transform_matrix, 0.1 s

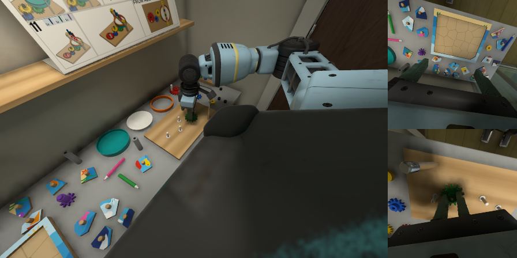R 435 -404 804, -1 -1 -100, -40 92 -1, 20. L 490 249 1004, 0 0 -100, 0 100 0, 110. Base. Head -55 52. Camera 177 -61 1245, 36 -51 -78, -82 -58 0
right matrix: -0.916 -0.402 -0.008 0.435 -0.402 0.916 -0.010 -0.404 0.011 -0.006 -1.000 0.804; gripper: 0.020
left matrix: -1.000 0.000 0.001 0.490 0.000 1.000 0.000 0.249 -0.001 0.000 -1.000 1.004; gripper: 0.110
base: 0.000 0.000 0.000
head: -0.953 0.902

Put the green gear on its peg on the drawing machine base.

right matrix: -0.915 -0.402 -0.007 0.435 -0.402 0.915 -0.010 -0.404 0.010 -0.006 -1.000 0.800; gripper: 0.000
